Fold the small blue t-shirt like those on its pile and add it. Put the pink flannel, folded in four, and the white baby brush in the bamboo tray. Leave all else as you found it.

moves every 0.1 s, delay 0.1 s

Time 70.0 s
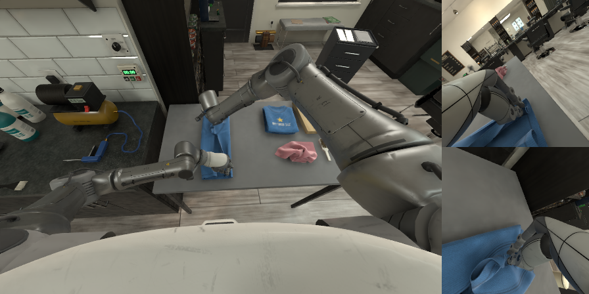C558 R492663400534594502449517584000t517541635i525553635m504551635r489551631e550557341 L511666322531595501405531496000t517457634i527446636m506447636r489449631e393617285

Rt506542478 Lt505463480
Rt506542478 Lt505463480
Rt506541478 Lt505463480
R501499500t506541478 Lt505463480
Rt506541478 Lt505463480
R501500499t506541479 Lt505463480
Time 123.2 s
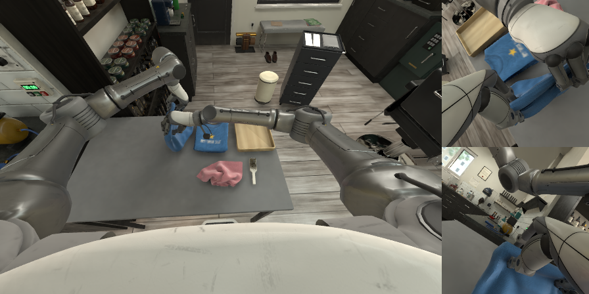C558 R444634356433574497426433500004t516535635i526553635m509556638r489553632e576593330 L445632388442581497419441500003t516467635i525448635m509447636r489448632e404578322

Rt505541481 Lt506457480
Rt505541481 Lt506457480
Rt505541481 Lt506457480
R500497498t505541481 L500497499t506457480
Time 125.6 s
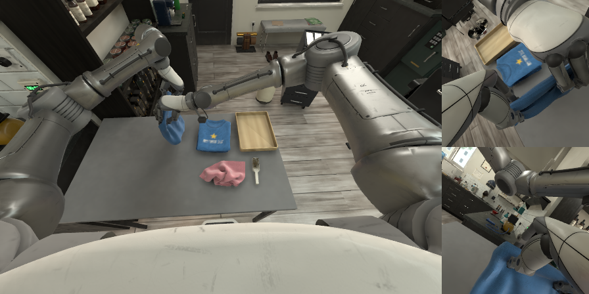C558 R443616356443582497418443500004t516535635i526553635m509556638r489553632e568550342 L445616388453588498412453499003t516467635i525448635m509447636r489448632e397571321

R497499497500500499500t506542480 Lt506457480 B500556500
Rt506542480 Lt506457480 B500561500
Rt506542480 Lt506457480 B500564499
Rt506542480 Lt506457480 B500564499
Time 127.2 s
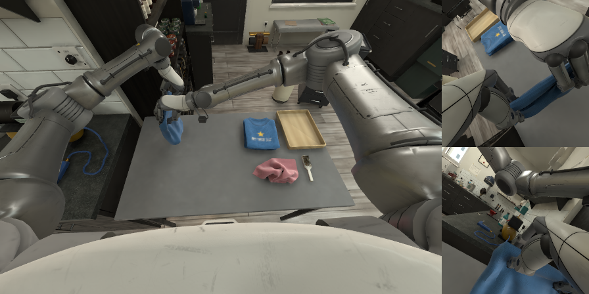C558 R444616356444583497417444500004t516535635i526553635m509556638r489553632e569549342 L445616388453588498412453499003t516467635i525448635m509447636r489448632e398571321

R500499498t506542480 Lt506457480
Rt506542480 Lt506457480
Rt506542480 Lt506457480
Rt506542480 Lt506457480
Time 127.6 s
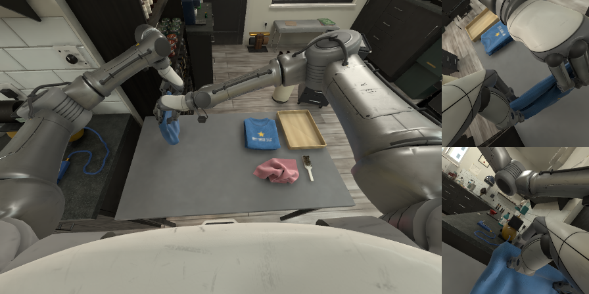C558 R444616356444583497417444500004t516535635i526553635m509556638r489553632e570549342 L445616388453588497412453499003t516467635i525448635m509447636r489448632e399571321

R501499498t506542480 Lt506457480
Rt506542480 Lt506457480
Rt506542480 Lt506457480
Rt506542480 Lt506457480
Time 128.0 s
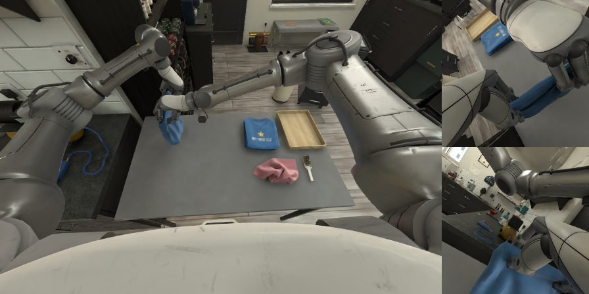C558 R444616356444583497417444500004t516535635i526553635m509556638r489553632e570550342 L445616388453588498412453499003t516467635i525448635m509447636r489448632e399571321

Rt506542480 Lt506457480
Rt506542480 Lt506457480
Rt506542480 Lt506457480
Rt506542480 Lt506457480
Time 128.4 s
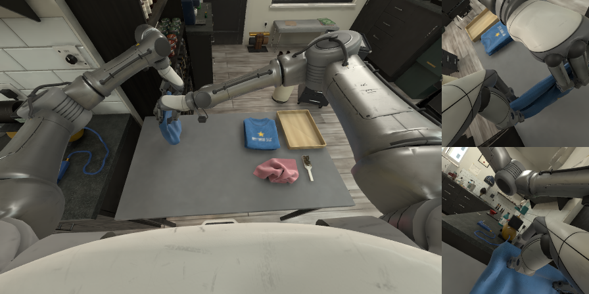C558 R444616356444583497417444500004t516535635i526553635m509556638r489553632e570550342 L445616388453588498412453499003t516467635i525448635m509447636r489448632e399571321

Rt506542480 Lt506457480
Rt506542480 Lt506457480
Rt506542480 Lt506457480
Rt506542480 Lt506457480
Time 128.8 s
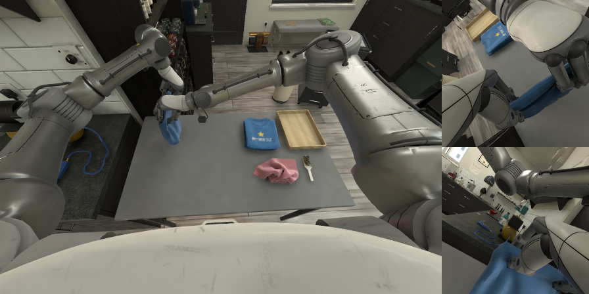C558 R444616356444583497417444500004t516535635i526553635m509556638r489553632e570550342 L445616388453588498412453499003t516467635i525448635m509447636r489448632e399571321

Rt506542480 Lt506457480
Rt506542480 Lt506457480
Rt506542480 Lt506457480
Rt506542480 Lt506457480
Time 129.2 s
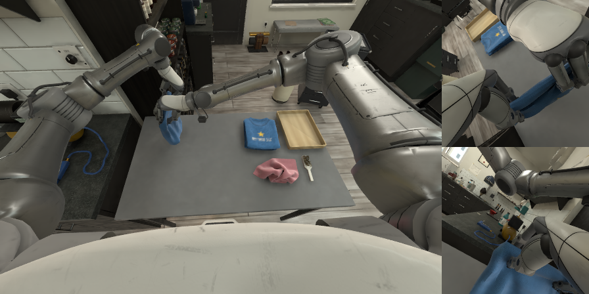C558 R444616356444583497417444500004t516535635i526553635m509556638r489553632e570550342 L445616388453588498412453499003t516467635i525448635m509447636r489448632e399571321

Rt506542480 Lt506457480
Rt506542480 Lt506457480
Rt506542480 Lt506457480
Rt506542480 Lt506457480
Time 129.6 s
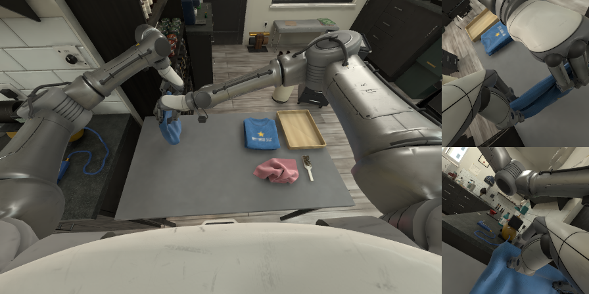C558 R444616356444583497417444500004t516535635i526553635m509556638r489553632e570550342 L445616388453588498412453499003t516467635i525448635m509447636r489448632e399571321

Rt506542480 Lt506457480
Rt506542480 Lt506457480
Rt506542480 Lt506457480
Rt506542480 Lt506457480
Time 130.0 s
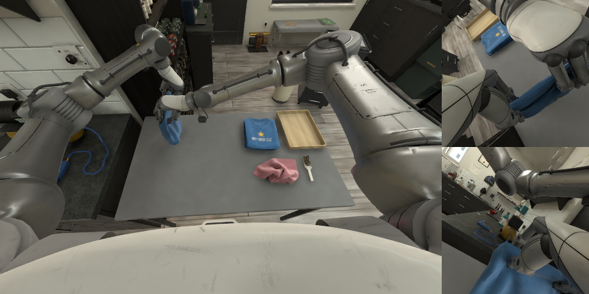C558 R444616356444583497417444500004t516535635i526553635m509556638r489553632e570550342 L445616388453588498412453499003t516467635i525448635m509447636r489448632e399571321

R501500498t506542480 L502500499t506457480
R504503498t506542480 L504503499t506457480
R507507498500500501500t506542480 L508507499500500501500t506457480
R511512498t506542480 L512511499t506457480
R514516498500500502500t506542480 L515515500500500502500t506457480
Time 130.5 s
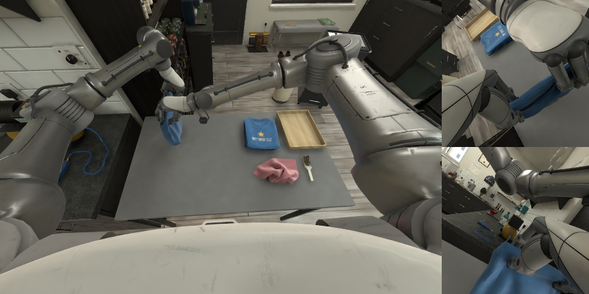C558 R446618356444583497417444500004t516535635i526553635m509556638r489553632e572552342 L447618388453588497412453499003t516467635i525448635m509447636r489448632e400572321

R516518498500500502500t506542480 L518518500500500502500t506457480
R517520498500500503500t506542480 L519519500500500503500t506457480
R518520498500499503500t506542480 L520519500t506457480
R519521498500500503500t506542480 L520519500501500502500t506457480
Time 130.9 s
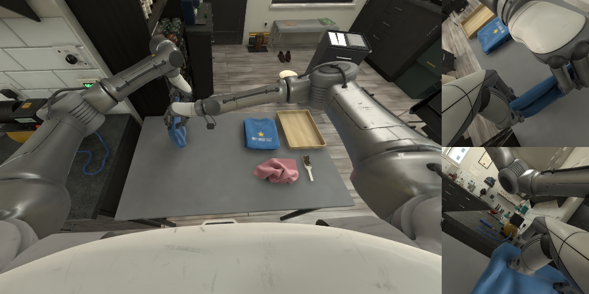C558 R451625356442581497419442500004t516535635i526553635m509556638r489553632e580567339 L453625389450587497413450499003t516467635i525448635m509447636r489448632e406576323

R520520499500500504500t506542480 L520519499501500503500t506457480
R519519498500500504500t506542480 L520519499500501503500t506457480
R520519498500500504500t506542480e513543475 L520518500500501502500t506457480
R520518499500500503500t506542480 L521518500500500502500t506457480
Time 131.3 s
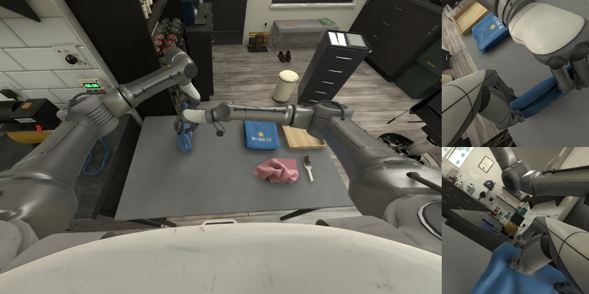C558 R459634357438578497422438499004t516535635i526553635m509556638r489553632e589590329 L461634389447585497415447499003t516467635i525448635m509447636r489448632e413580325

R520517499t506542480 L521517500t506457480
R521517499t506542481 L522516500501500501500t506457480
R521516500t506542481 L522515500t506457480
R521516500t506542480 L522515500t506457480
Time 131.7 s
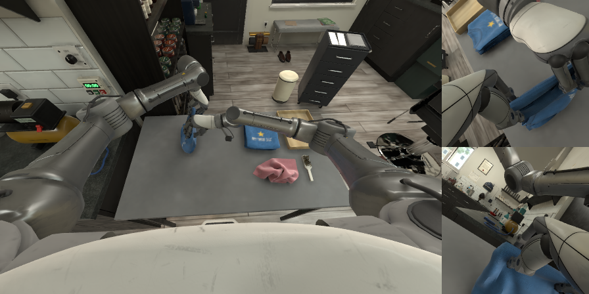C558 R468642357436577497423436499004t516535635i526553635m509556638r489553632e594601320 L470641390445584497416445499003t516467635i525448635m509447636r489448632e421583326

R522515499t506542480 L522515500500501501500t506457480
R523515499t506542481 L523514500t506457480
R523514500t506542481e508510488 L524513500t506457480
R523514500t506542480e507508489 L523513500t506457480
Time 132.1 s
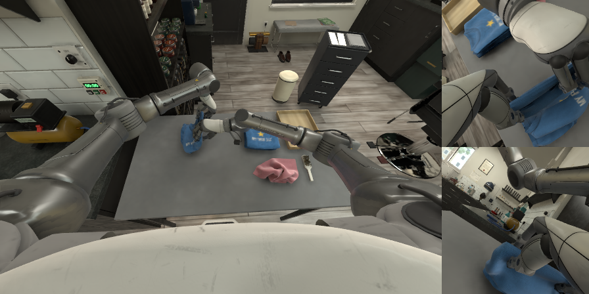C558 R477649358436577497423436499004t516535635i526553635m509556638r489553632e599607314 L479648390444583497417444500003t516467635i525448635m509447636r489448632e431585328

R522513500t506542480e507508489 L523513500t506457480
R523513500t506542480e507508488 L523512500t506457480
R523512499t506542480e507507489 L524512500t506457480
R524511499t506542480e506506490 L524511500t506457480
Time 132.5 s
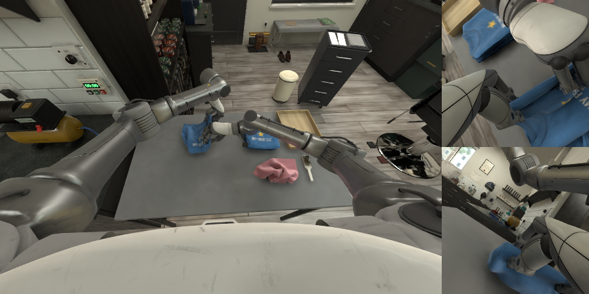C558 R485654358436577497423436499004t516535635i526553635m509556638r489553632e603610309 L488654391444583497417444500003t516467635i525448635m509447636r489448632e442587328

R524511500t506542480e506506490 L524510500t506457480
R523510500t506542480e506505491 L523509500t506457480
R522510500t506542480e505504493 L522509499t506457480
R519508500t506542480e504503494 L519507499t506457480
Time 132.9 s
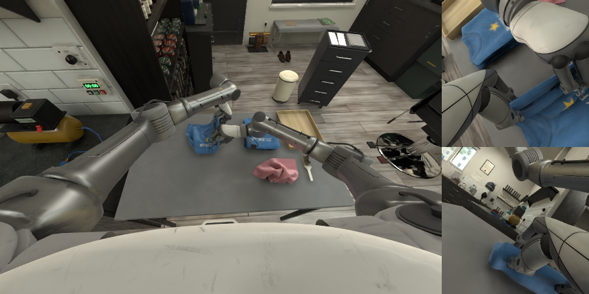C558 R496659359436577497423436499004t516535635i526553635m509556638r489553632e607612304 L498659391444583497417444500003t516467635i525448635m509447636r489448632e455587327

R514505499t506542480e502502496 L514504500t506457480
R509503499t506542480e501501498 L509503499t506457480
R504501499t506542480 L504501498t506457480
Rt506542480 Lt506457480
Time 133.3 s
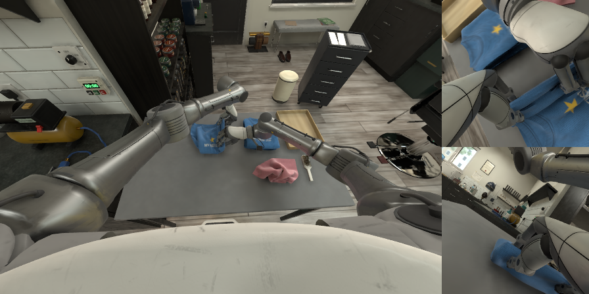C558 R503662359436577497423436499004t516535635i526553635m509556638r489553632e609613301 L506662392444583497417444500003t516467635i525448635m509447636r489448632e465586326

Rt506542480 Lt506457480
Rt506542480 Lt506457480
Rt505539482i493479489m496485491r500499500 Lt505459482i494520490m496512493r500500499
R500498498500500497500t502525491i497493496m498497496r500508501 L499497498500500498500t503473490i499505497m498502496r500491500
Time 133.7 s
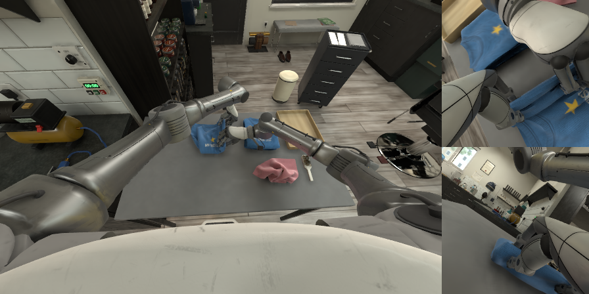C558 R504662359436577497423436499004t516535635i526553635m509556638r489553632e609612301 L507663392444583497417444500003t516467635i525448635m509447636r489448632e466586326

R501498499500500495500t499501498i501513500m498513498r500521501 L500497498501500496500t499497498i501485501m498484500r500478501
R501498499500500494500t498486500i500522501m498520499r500524500 L500497498501500495500t498512499i500475500m499475500r500475500
R500498499500500494500t497482500i498523499m498516498r500517499 L501498498500500495500t497517500i498477499m498478500r500484499
R501497499501500494500t497484500i498518499m498515499r500510499 L501498498500500495500i498483499m498486499r500491499
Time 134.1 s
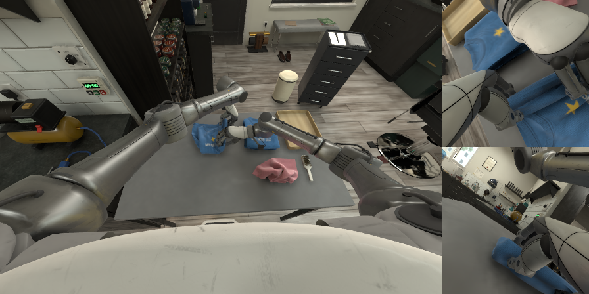C558 R505663359439580497420439499010t516536634i526562636m508564636r488567633e611610303 L507662392447585498415447499010t516464634i526438636m508437636r489433633e462587326

R502497499501500494500t499495499i499507499m499507499r500504499 L502498498500500495500t499505500i499494500m499496500
R502498499500500494500i500501500m500503500 L501498498500500495500i500499500
R501497499500500494500t500502500i500498500 L501498498500500495500t500499500i500502500m500501500
R501498499501500494500 L500498498500500495500
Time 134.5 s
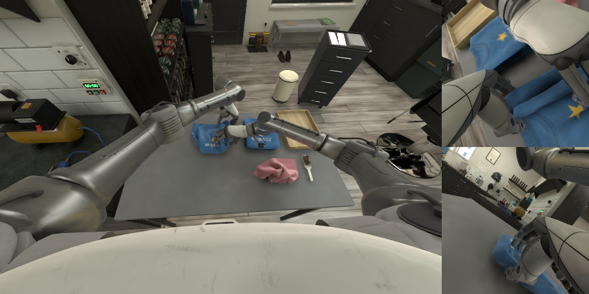C558 R506662359447585497415447499045t514520634i525582635m507581635r488581631e613605306 L509662392454589498411454499045t514480634i524418635m507419636r489420632e460588326

R501498499501500494500 L501498498500500495500t500499500
R501498499500500494500e500485511 L501498498500500495500
R502498500501500494500 L502498498501500495500
R501498499501500493500 L501498498501500495500
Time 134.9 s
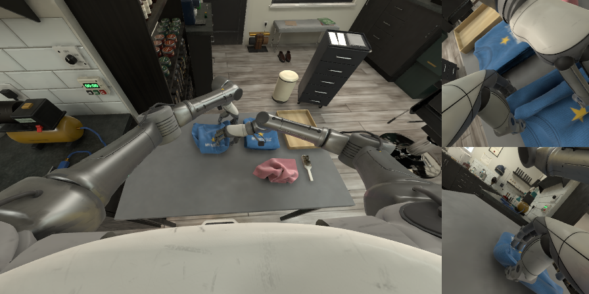C558 R507662359454589498411454499043t514521634i525580635m507581635r488581631e614599309 L510662392460591498409460499043t514479634i524420635m506420635r489419632e457589326

R501498498500500494500 L501499498500500495500
R501498499500500494500 L501498498500500495500
R502498499501500494500 L502498498500500495500
R503497499501500493500 L504498498501500494500
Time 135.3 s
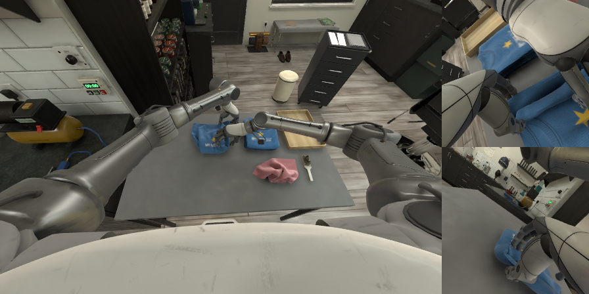C558 R509662359463593498407463499043t514521634i525580635m507581635r488581631e615593313 L511662392467594498406467499043t514479634i524420635m506420635r489419632e454591326

R505497499500500493500 L506498499501500493500
R506497499500500493500 L507498499500500493500
R507498499501500492500 L507498499500500493500
R506498499501500492500 L507498498501500493500
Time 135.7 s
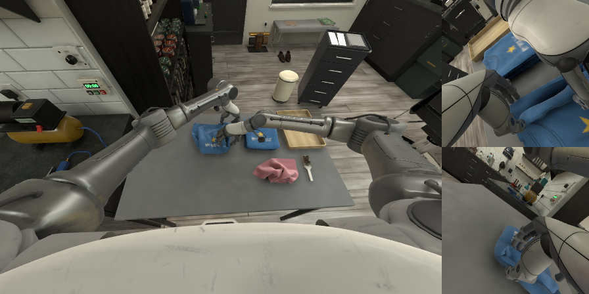C558 R511662359472596498404472499043t514521634i525580635m507581635r488581631e615588316 L514662392476597499403476499043t514479634i524420635m506420635r489419632e453592325

R506497499500500493500e498486508 L507498498501499492500
R506497499500500493500 L507498499500499492500
R505496499501500493500 L506496499500500493500
R503495499501500495500 L505491498501500495500
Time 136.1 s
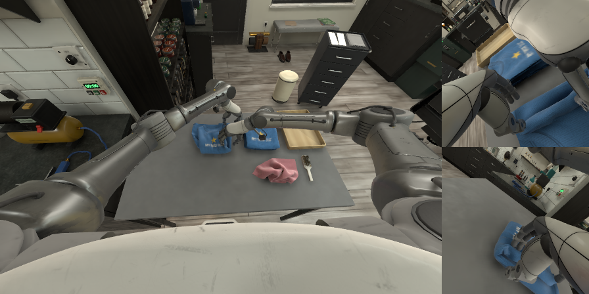C558 R515661360483598499402482499043t514521634i525580635m507581635r488581631e616582319 L518662393486599499401486498043t514479634i524420635m506420635r489419632e451594324

R501490499500500497500 L503485498501499496500
R500487498500500497500 L501478498500498496500
R500483498500500497500 L500475498500497495500
R501482499500500497500 L497477498500495496500
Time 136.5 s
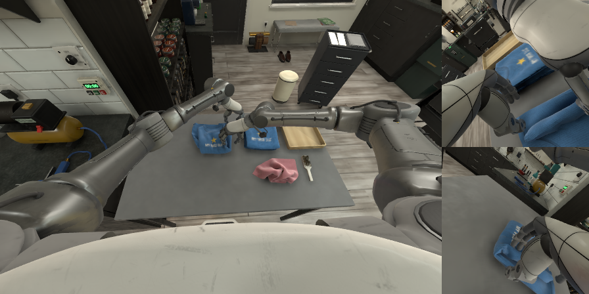C558 R516658359488599500401488499043t514521634i525580635m507581635r488581631e616578320 L520656392493600500400493497043t514479634i524420635m506420635r489419632e448595324

R502482499500500496500 L493480498500494497500e483498501
R502484499500502497500 L486482498500493499500
R501485498500505498500 L479484497500493499500
R502486498500506499500 L472486496500493499500
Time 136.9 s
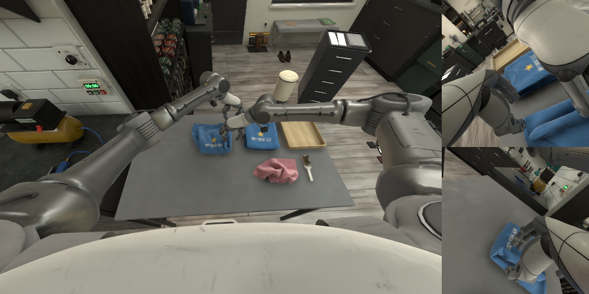C558 R517651360493600500400493500043t514521634i525580635m507581635r488581631e617573321 L518648392497600500401497488043t514479634i524420635m506420635r489419632e439595324

R502486498500506499500 L468486495500493499500
R502487498500507499500 L464487495500493499500
R503488497500507499500 L461488495500493499500
R503488497500506499500 L459490495500493499500
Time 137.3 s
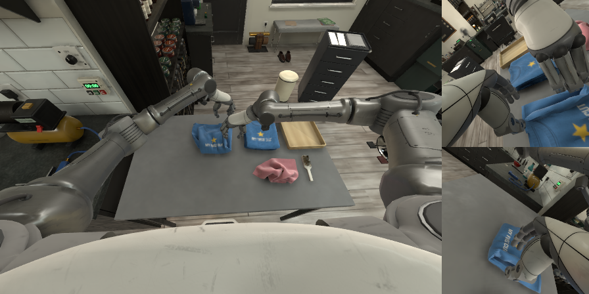C558 R519645359495600500401495509043t514521634i525580635m507581635r488581631e620570319 L506642391498600500402498478043t514479634i524420635m506420635r489419632e425597321

R503488497500506499500e505493498 L458491495500493499500
R503488497500507499500 L458493495499494500500
R503489496500507499500 L459494495499493500500
R503490496500506499500 L462494495500493499500
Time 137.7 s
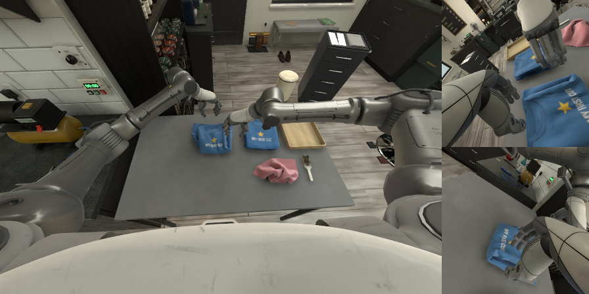C558 R521641359496600501402496519043t514521634i525580635m507581635r488581631e624568317 L488638389499600500405499468043t514479634i524420635m506420635r489419632e411598315

R504490496500506499500 L464496494500493499500
R504491495499507499500 L466497494500494500500
R504492495500507499500 L467497495500495500500
R503492496500506499500 L468497494499495500500
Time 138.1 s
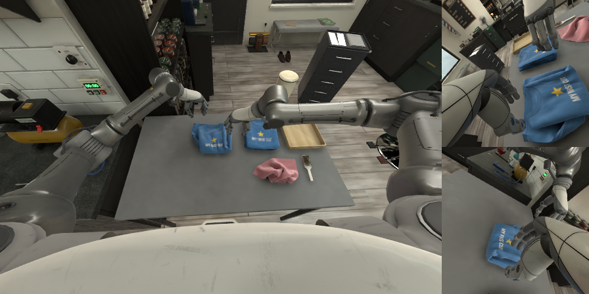C558 R522637357497600500404498529043t514521634i525580635m507581635r488581631e626568315 L473637388500600501409500459043t514479634i524420635m506420635r489419632e399599308

R504493495500506499500 L467497493499494500500
R504495495500507499500 L467498493500494501500
R505496495500507499500 L468498493500495501500
R504496495500506499500 L471498493500496500500
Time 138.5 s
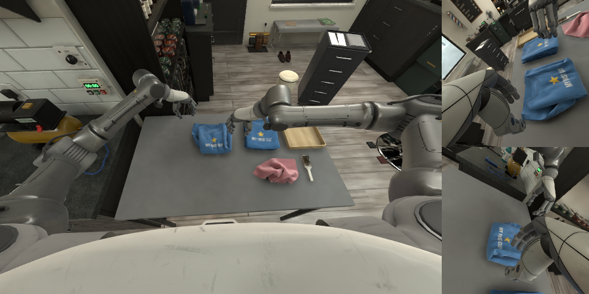C558 R524634356499600500407499538043t514521634i525580635m507581635r488581631e628569313 L459636385500600500412500452043t514479634i524420635m506420635r489419632e390599302

R504498495500505499500 L474499494500496500500
R502499495500504500500 L480500495500496500500
R502499497 L486499496
R501499498500501500500
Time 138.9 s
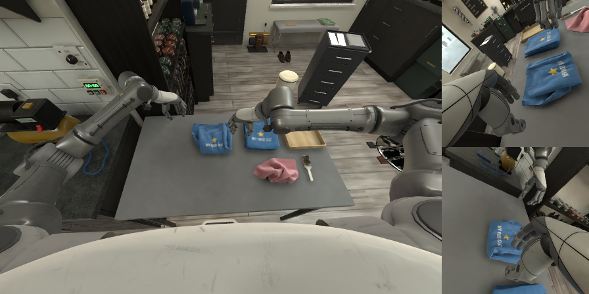C558 R526633354500600500411499545043t514521634i525580635m507581635r488581631e630571311 L449636383500600501416500446043t514479634i524420635m506420635r489419632e384598296

L498499499
hold
hold
hold
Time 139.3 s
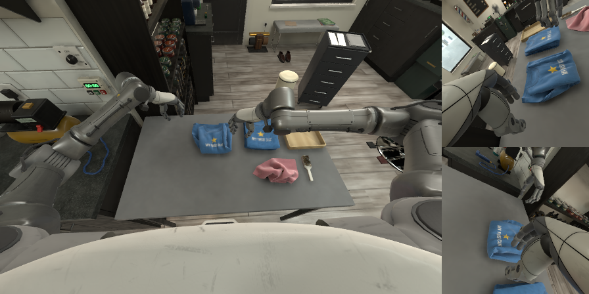C558 R526633354500600500411500546043t514521634i525580635m507581635r488581631e630571311 L447636383500600500416500446043t514479634i524420635m506420635r489419632e383598295

hold
R499500499
L499499499
hold
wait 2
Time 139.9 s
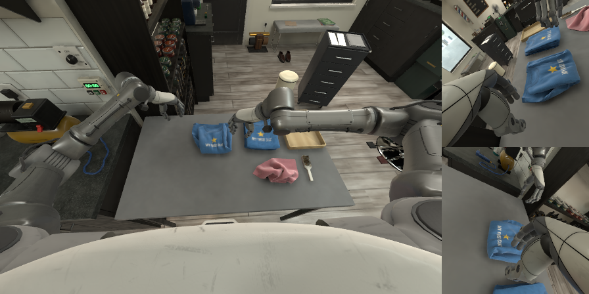C558 R526633354500600500411500546043t514521634i525580635m507581635r488581631e630571311 L447636383500600500416500446043t514479634i524420635m506420635r489419632e383598295

R497499506500498500500t500502500i500498500m500498500r500498500 L505500499500501500500t500499500r500501500
R493499514500496499500t500504500m500499500r500497500 L511500500500503501500t500494499i500502500m500501500
R489501523500494499500t501516497i500492499m499496499 L517501502500506501500t500499500i500501500
R487503529500493500500t500501500i500499500m500498500r500499500 L521503502499508501500
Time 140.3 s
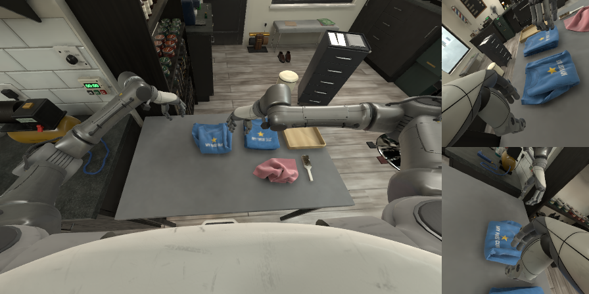C558 R524634359500600500409500542039t514524634i525578635m507579635r488579631e628570313 L449636383499600500414499448039t514476634i524421635m506420635r489420632e384598297

R484504533500491500500t500507499i500496500m500497500 L525504502499509501500
R484506534500490500500t499493501i500503501m500500501 L525506502500510501500
R485509532500490500500 L525509502500511501500
R486511529501490500500t499494501 L523511502500511501500
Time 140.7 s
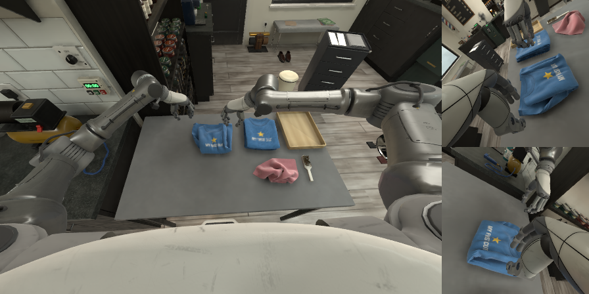C558 R517637372501600499404501529033t515528633i525576635m507577635r488578631e618567322 L459639384498600500408498461040t514478634i524421635m506421635r489420632e390598302

R487513525501490500500 L521512502500510501500
R488515522501490499500 L519513501500510501500
R489516519501490499500 L518515500500510501500
R490517516501490499500 L515515500500510501500
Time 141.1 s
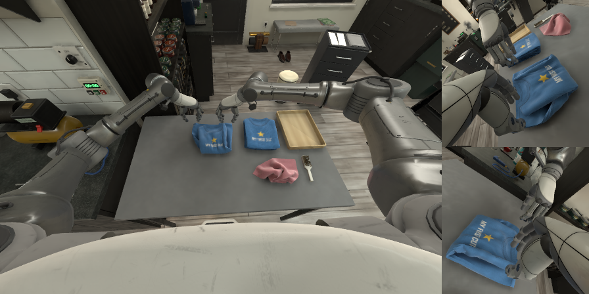C558 R513642382501600499401501517038t514524634i525578636m506577635r488578631e605568330 L467644385496600499404496474040t514478634i524421635m506421635r489420632e398598308

R491518512501490500500 L514517499500510501500
R493519508500491500500 L512517500500509501500
R495522505500493500500 L510520499500508500500
R496523503501494500500e479514503 L507521499500506500500
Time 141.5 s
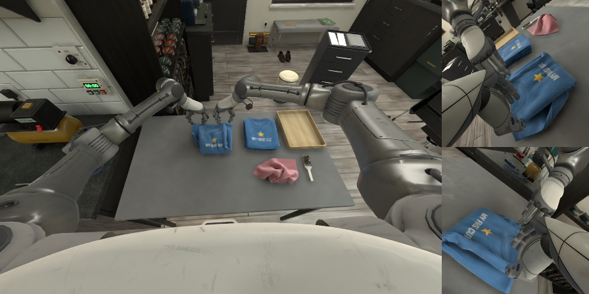C558 R509651388501600499400501501038t514524634i525578636m506577635r488578631e595574333 L474652386495600499401494489040t514478634i524421635m506421635r489420632e405599311

R497520501501496500500 L504519499500504500500
R497514500501497500500 L503513499
R499508499 L501507498501501500500
hold
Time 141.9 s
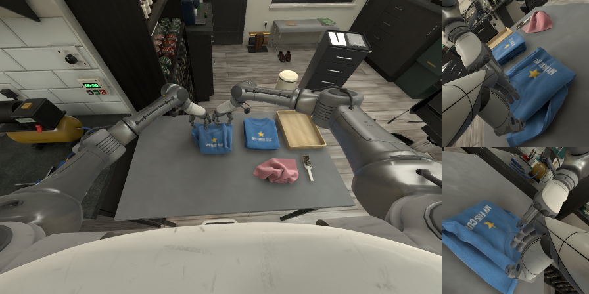C558 R507659389501600500400501495038t514524634i525578636m506577635r488578631e589579333 L475660386495600499400495494040t514478634i524421635m506421635r489420632e409601312

hold
hold
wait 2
R501502499 L501502499
R501504499 L501505499
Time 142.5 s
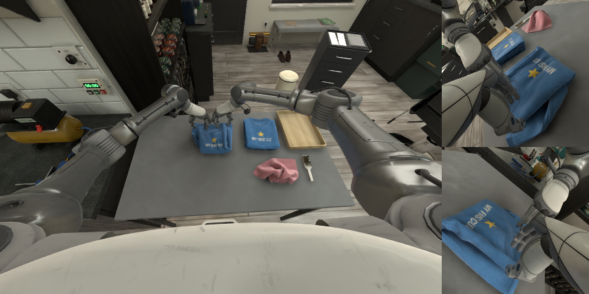C558 R507660389501600500400501495038t514524634i525578636m506577635r488578631e588579333 L475660386495600500400495495040t514478634i524421635m506421635r489420632e409602312

R500506499 L501507499
R500506500 L500506499
R501506499 L500506499
R501506499 L501506499
